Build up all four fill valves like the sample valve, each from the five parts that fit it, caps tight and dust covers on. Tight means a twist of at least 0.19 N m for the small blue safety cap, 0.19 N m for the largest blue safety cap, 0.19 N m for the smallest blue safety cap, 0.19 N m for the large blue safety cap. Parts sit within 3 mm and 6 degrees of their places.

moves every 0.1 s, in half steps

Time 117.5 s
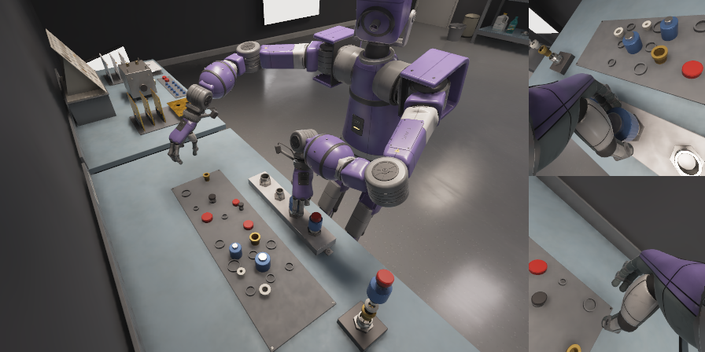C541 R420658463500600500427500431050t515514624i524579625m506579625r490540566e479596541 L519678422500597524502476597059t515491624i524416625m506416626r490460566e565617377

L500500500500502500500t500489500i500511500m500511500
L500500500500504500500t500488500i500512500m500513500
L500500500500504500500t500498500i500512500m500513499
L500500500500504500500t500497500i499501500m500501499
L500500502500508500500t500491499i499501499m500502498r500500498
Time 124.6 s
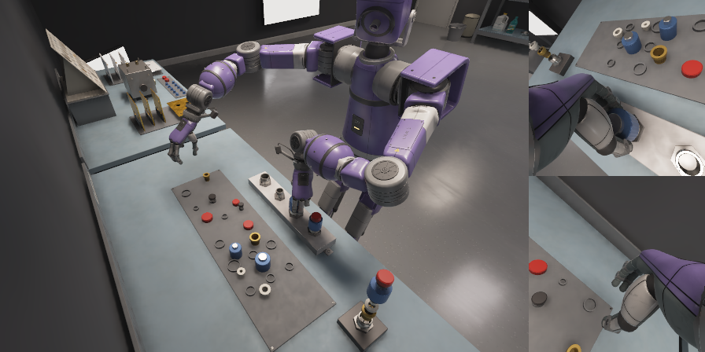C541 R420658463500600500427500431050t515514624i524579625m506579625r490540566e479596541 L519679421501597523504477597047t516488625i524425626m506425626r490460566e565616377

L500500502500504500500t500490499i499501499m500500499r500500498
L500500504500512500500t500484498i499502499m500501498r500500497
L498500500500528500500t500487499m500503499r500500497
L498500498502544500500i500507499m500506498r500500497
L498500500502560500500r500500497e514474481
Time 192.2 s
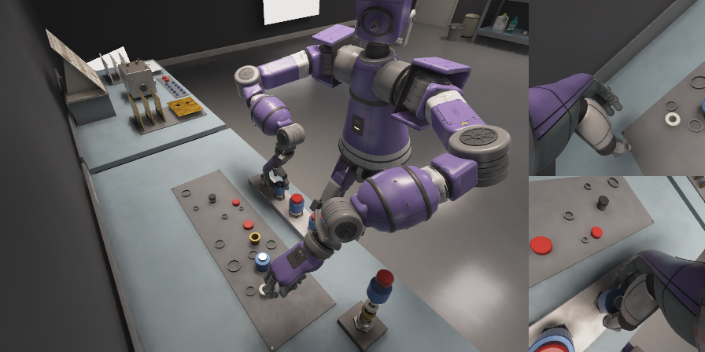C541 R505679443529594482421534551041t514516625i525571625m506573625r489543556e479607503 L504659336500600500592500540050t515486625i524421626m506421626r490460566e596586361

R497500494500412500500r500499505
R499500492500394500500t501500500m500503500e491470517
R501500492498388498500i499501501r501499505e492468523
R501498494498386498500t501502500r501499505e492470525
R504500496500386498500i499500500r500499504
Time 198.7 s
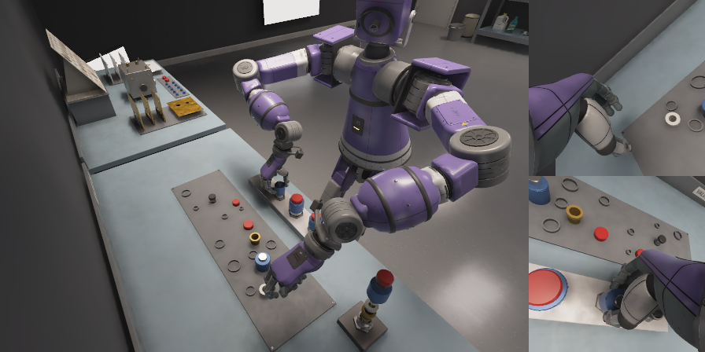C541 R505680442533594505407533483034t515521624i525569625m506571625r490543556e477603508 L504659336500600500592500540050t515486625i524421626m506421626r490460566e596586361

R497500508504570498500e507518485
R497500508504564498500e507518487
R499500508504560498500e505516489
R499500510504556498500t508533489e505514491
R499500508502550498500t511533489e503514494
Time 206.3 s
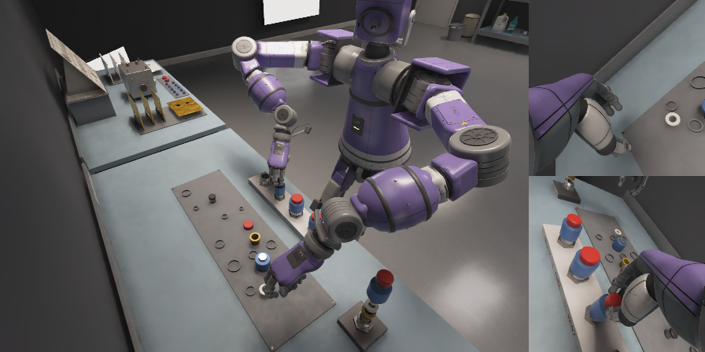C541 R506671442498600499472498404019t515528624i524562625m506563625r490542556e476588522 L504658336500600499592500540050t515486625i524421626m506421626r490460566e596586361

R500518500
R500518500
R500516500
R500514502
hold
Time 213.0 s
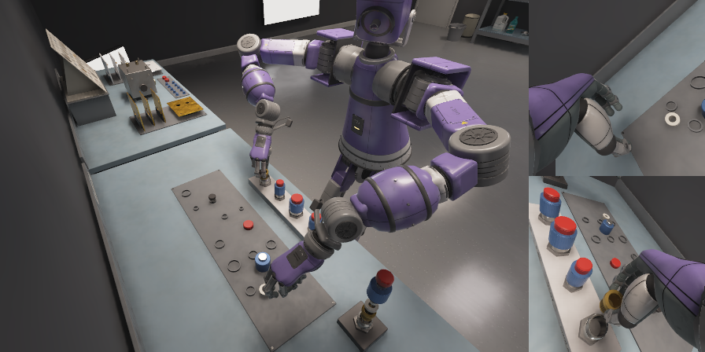C541 R491672458500600500469500405028t515524624i524567625m506567625r490542556e481591547 L504658336500600500592500540050t515486625i524421626m506421626r490460566e596586361

R508512539e518512545
R501506516e508506519
R500504504
hold
hold
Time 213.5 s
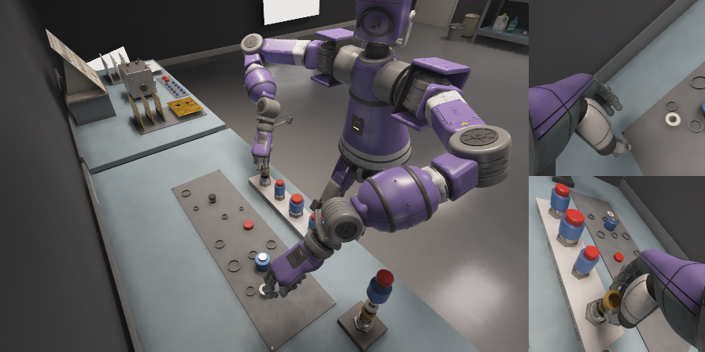C541 R492673463500600500471500404028t515524624i524567625m506567625r490542556e483593553 L504658336500600499592500540050t515486625i524421626m506421626r490460566e596586361

R498506500
R498514500
R498516500
R500518500
R500518500
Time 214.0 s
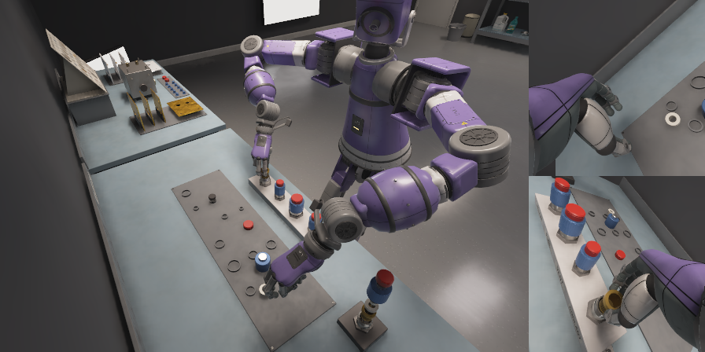C541 R492676463500600500471500404028t515524624i524567625m506567625r490542556e483595552 L504659336500600499592500540050t515486625i524421626m506421626r490460566e596586361

R502522500
R500520500
R500518502
R500510500
hold
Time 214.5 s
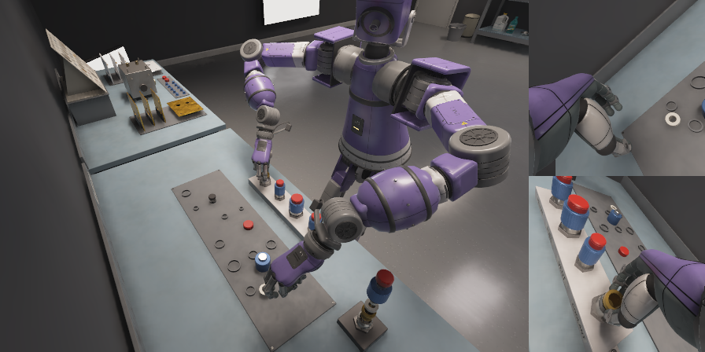C541 R492681463500600500471500404028t515524624i524567625m506567625r490542556e483597551 L504659336500600499592500540050t515486625i524421626m506421626r490460566e596586361

hold
hold
Rt501508499i499496499m500496499 L498502502500494500500t500497500i499502500m500502499
R500500502500502500500t500499500i500499500m500499500 L495506507500490500500t501492499i499504500m500504499r500500499
Ri500501500m500501500 L493508509500488500500t500498500i500501500m500502500r501500500
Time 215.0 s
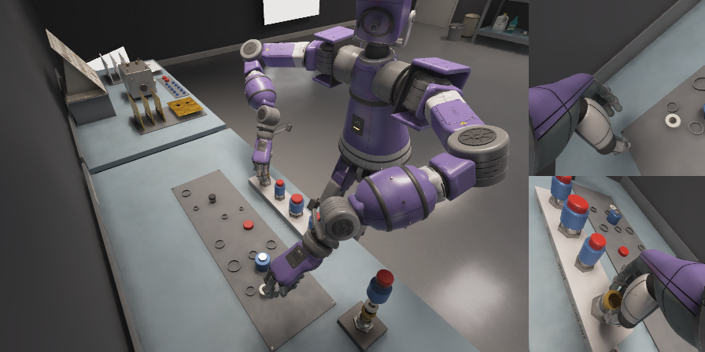C541 R492681463500600500470500405030t515522624i524568626m506568626r490542556e483598551 L504659336500600500590500544043t515481624i523423626m506424625r490460565e595586361

R500502500502502500500t500499500i500502500m500502500 L493512511500484500500t500501500m500499500r500500501
Rt500499500i500502500m500502500 L491518513500476500500r500500501
R498498500500500500500t500497500i500503500m500503500 L487526515500470500500t500502500
R498486500t500492500i500510500m500510500r500499504 L486530517500464500500e465506507
R492474501i499510500r500498506 L484530520500462500500e461506510
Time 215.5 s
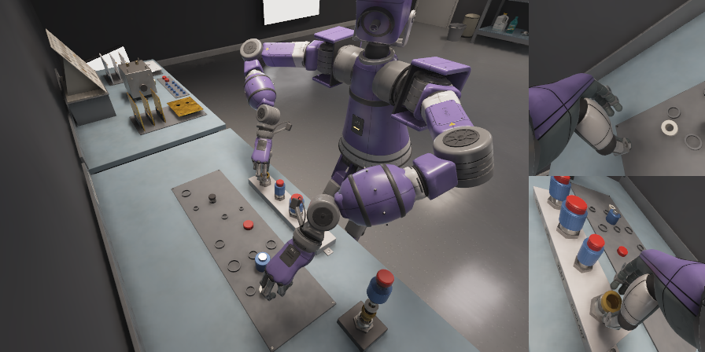C541 R492679463500600500470500405044t515517624i524576626m506576626r490542558e483597551 L501665340500600500575500566047t515484624i524422626m506422625r490460566e589587362

R460468500500506500500t500496500i499506500r500498506 L484532520500460500500
R426468499500514500500r500499505 L484536520500458500500
R403466499500520500500r500500504 L484536520500458500500
R394466500500522500500 L484536520498458500500
R390466500500524500500 L484536520498458500500
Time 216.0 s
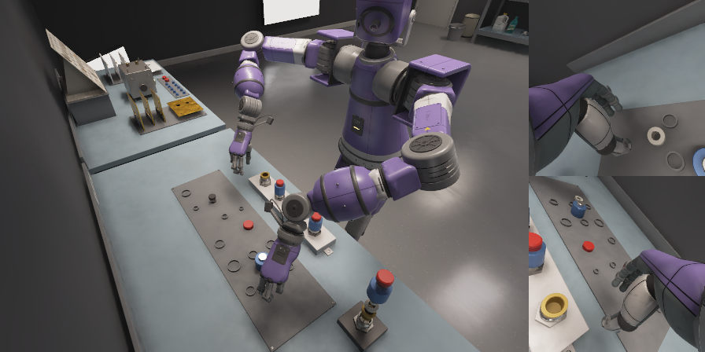C541 R469671463501600500456500410050t515514624i523579626m506579626r490540565e483590553 L496675346500600500545500589047t515484624i524422626m506422625r490460566e577592366

R390466500500524500500 L486536519500458500500e446524527
R387466498500524500500 L486536519500460500500e446524529
R389470498500522502500 L485532515500462500500e451526531
R390472500500522502500 L487534515500464500500
R390470500500524502500 L487528515498466500500
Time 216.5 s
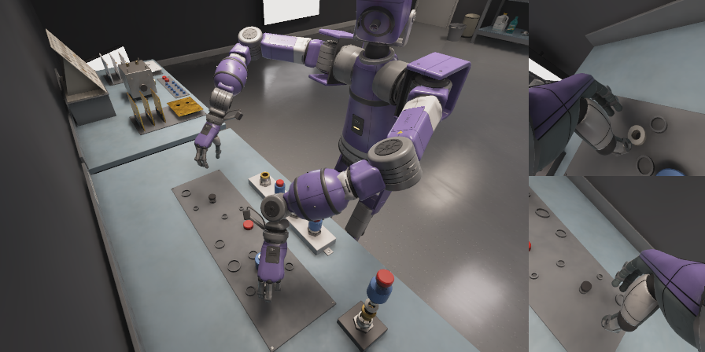C541 R439662463501600500437500422050t515514624i523579626m506579626r490540566e481585547 L493684350500600500510500600047t515484624i524422626m506422625r490460566e564600373

R394474500500522500500 L491524513500474500500
R408482500500518500500 L495518509500482500500
R434488500500514502500 L498514504500486500500
R460496500500510502500 L496510504500488500500
R482500500 L498506502
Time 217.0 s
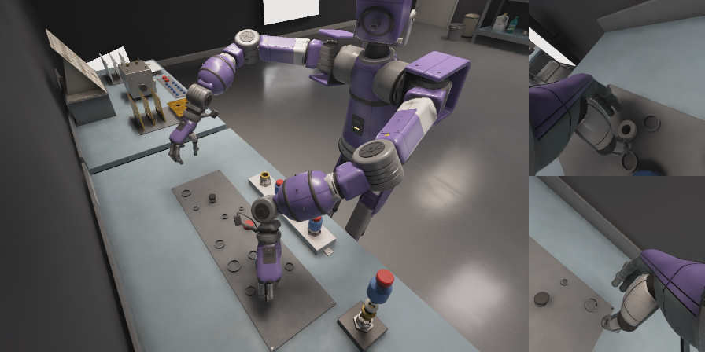C541 R420658463501600500427501431050t515514624i523579626m506579626r490540566e478585538 L491688352500600500494500600047t515484624i524422626m506422625r490460566e558605379

hold
hold
hold
L500516498t500495500i500505500m500505500
L500532498
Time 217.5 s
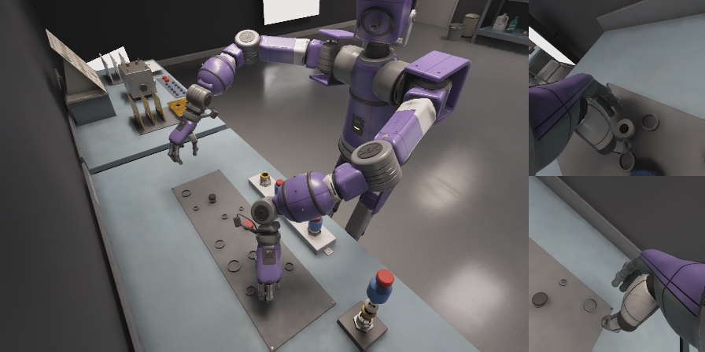C541 R420658463501600500427500431050t515514624i523579626m506579626r490540566e478585538 L491691352500600500494500600042t515482624i524425626m506425625r490460566e557606380

L500530500t500495500i500506500m500505500
L500518500t500496500i500506500m500505500
Lt500496500i500506500
Lt500496500i500506500m500504500
Lt500496500i500506500m500504500
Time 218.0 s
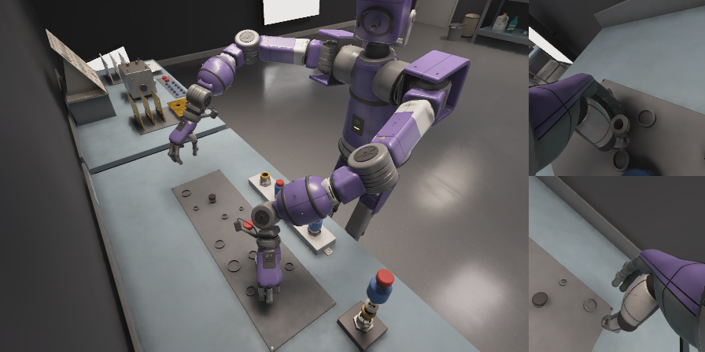C541 R420658463501600500427500431050t515514624i523579626m506579626r490540566e478585538 L491694352500600500494500600029t515476625i524433626m506431625r490460566e556609381

Lt500501500i500501500m501504500
Lm501504500
Lm500505500
Lt500494499i499504499m500501500
L500498500t501488498i499506499m500501499r500499498
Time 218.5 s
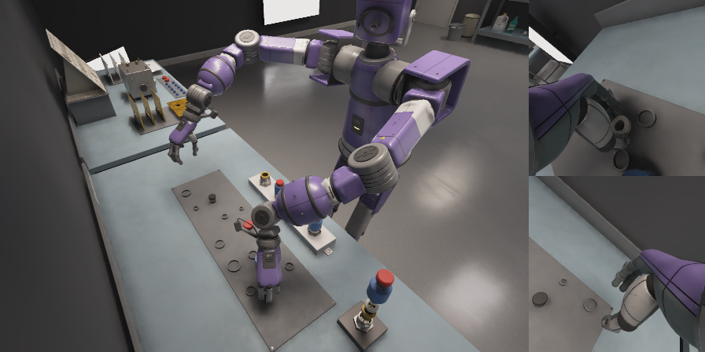C541 R420659463501600500427500431050t515514624i523579626m506579626r490540566e478585538 L491694352500600500494500600027t515477625i524435626m506435626r490460566e556609381

L500486500t500490498m500500499r500500497
L500468504500506500500m500502499r500500497
L500444524500520500500t501491498i499507498m499504498r500500497e519448470
L500428546500534500500t502490498i499508498r500500497
R500498502 L499426578500546500500t502489498r500500497
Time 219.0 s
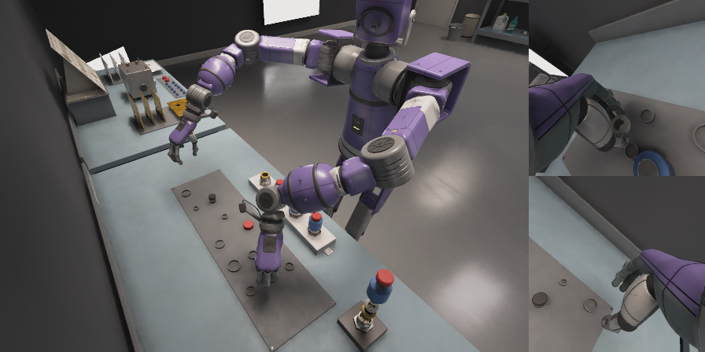C541 R420658463501600500427500431050t515514624i523579626m506579626r490540566e478586538 L491681359499600499512501599026t515475624i524435626m506435624r490460561e560600376

L499436602500552498500t502488498i499508498m500504499r500499497
L500452614500552498500t501486497i499509498m500505499r500499497e511456491
L501460622502552498500t501485496i499509497r500499497e502462498
L499468625502552500500m500505498e492472505
L500476627502552500500r500499498e485480509
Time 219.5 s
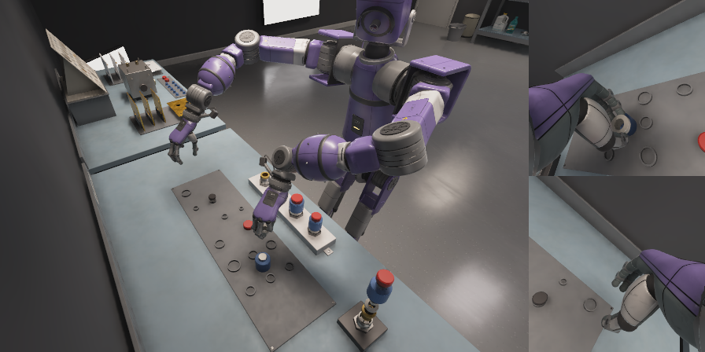C541 R420658463501600500427500431050t515514624i523579626m506579626r490540566e478586538 L491669391499600499557501582025t514475624i524435626m506435625r490458557e563589373

L500478629502552500500t502486497e477482516
L501484624502552498500t502487497r500499499e472488521
L499488625500552498500t502486497e468492527
L499494625500550500500t502488497i498508498m500504499e463496532
L500496629502552500500t502489498m500503499e459496538
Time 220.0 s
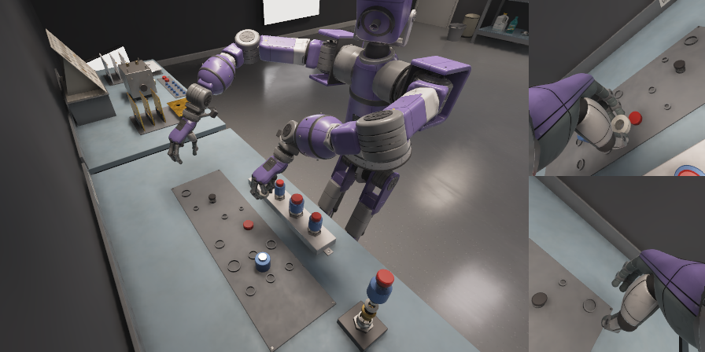C541 R420658463501600500427500431050t515514624i523579626m506579626r490540566e478585538 L492666425500600499589501546025t515475624i524435626m506435625r490457555e555585380

L502504628502552498500t502490498i499507498e455502540
L499504625502552500500t502489498i499508498e456506546
L501514622502550500500t501490498i499507498e456512550
L500524610500546500500t501488497i499508498e462524548
L501534596500542500500t502487497i499509498m500504499e471550539
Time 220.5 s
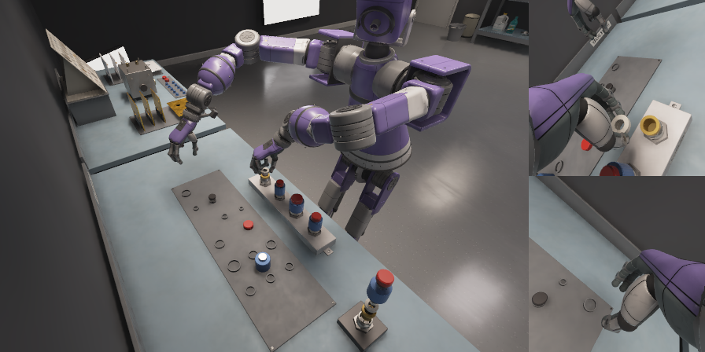C541 R420658463501600500427500431050t515514624i523579626m506579626r490540566e478585538 L492670457500600499600500501025t515475624i524435626m506435625r490457555e543588393

L500536562502532500500t502485496m500505498e486550519
L501530528502520502500
L501518508i498510497
L500506502t501491498i498508498m500503499
hold
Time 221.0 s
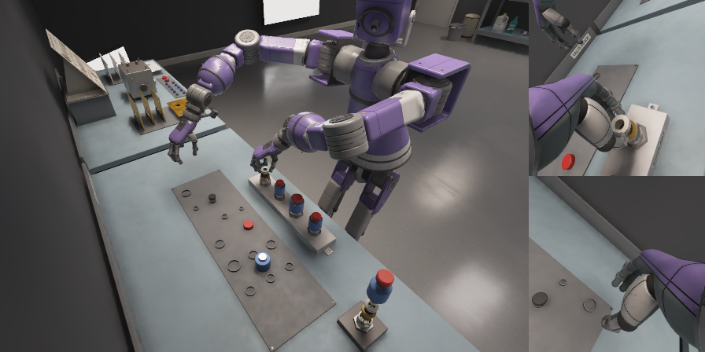C541 R420658463501600500427500431050t515514624i523579626m506579626r490540566e478585538 L492675463500600500599500489025t515475624i524435626m506435625r490457555e541596396

R500502500 Lt501490498
hold
L500504496502500502500
L498510496505500506500
L500514496
L500514500
